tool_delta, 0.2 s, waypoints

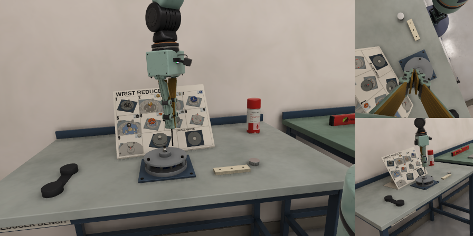R -36 197 727, 0 100 0, -46 0 -89, 4. Base. Camera 367, -2 25 97, 100 6 0

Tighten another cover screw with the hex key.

R494497501500500464496 B500500500
